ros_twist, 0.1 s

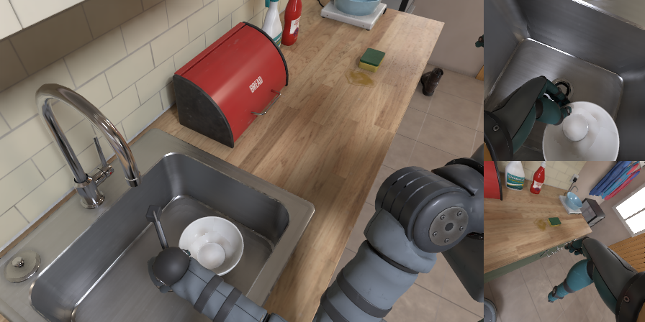R 384 -218 1192, 0 1 -100, 98 -18 -1, 96, tips 15 -12 123, 21 106 124, 4 106 125, -13 107 122, -28 104 102. L 251 512 842, 45 -52 -73, -8 -84 54, 0, tips 16 -38 123, 20 -52 125, 6 -52 123, -12 -47 120, -27 -50 109. Camera -115 477 1582, 63 -17 -76, -24 -97 2

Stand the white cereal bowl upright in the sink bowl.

right_twist: {linear: {x: 0.000, y: 0.000, z: 0.000}, angular: {x: 0.00, y: 0.00, z: 0.00}}
right_gripper: {position: 0.096}
right_thumb: {thumb_x: 0.000, thumb_y: 0.000, thumb_z: 0.000}
right_index: {index_x: 0.000, index_y: 0.000, index_z: 0.000}
right_middle: {middle_x: 0.000, middle_y: 0.000, middle_z: 0.000}
right_ring: {ring_x: 0.000, ring_y: 0.000, ring_z: 0.000}
right_little: {little_x: 0.000, little_y: 0.000, little_z: 0.000}
left_twist: {linear: {x: -0.029, y: 0.099, z: -0.066}, angular: {x: -0.01, y: 0.01, z: 0.13}}
left_gripper: {position: 0.000}
left_thumb: {thumb_x: 0.000, thumb_y: 0.000, thumb_z: 0.000}
left_index: {index_x: 0.000, index_y: 0.000, index_z: 0.000}
left_middle: {middle_x: 0.000, middle_y: -0.009, middle_z: 0.009}
left_ring: {ring_x: 0.000, ring_y: 0.000, ring_z: 0.000}
left_little: {little_x: 0.000, little_y: 0.000, little_z: 0.000}
